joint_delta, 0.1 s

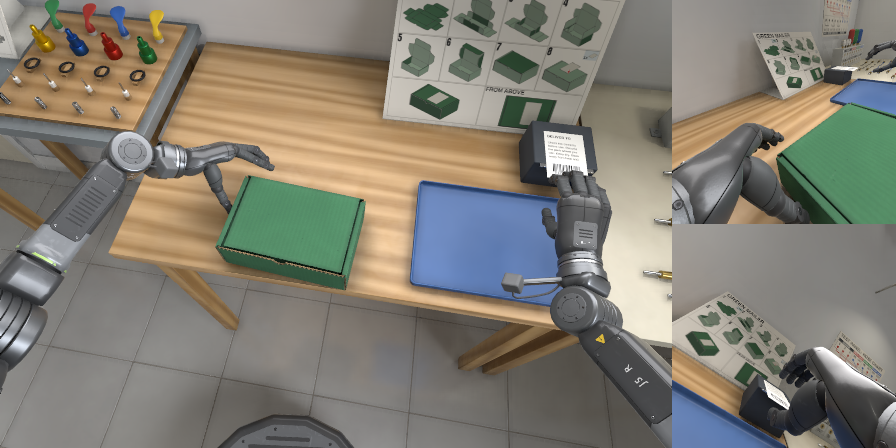R joints 65 75 -91 87 -58 -35 146, 598 -507 912, 79 -11 -61, 61 -7 79, 45, tips 15 17 125, 21 77 125, 4 77 126, -12 78 121, -27 80 109. L joints 66 18 -55 46 100 -55 -21, 640 47 852, -21 -51 -83, -81 56 -14, 96, tips 15 12 123, 21 -105 125, 4 -107 126, -13 -107 122, -28 -104 103. Torso joints 269. Base. Camera 213 -151 1528, 46 3 -89, 4 -100 -1

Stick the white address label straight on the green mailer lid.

R498455469373360475672501t500500500m500500499r500500500l500500500 L501501500502500499501499t500501501i500499499m500500500r500500500l500499499 B500500500
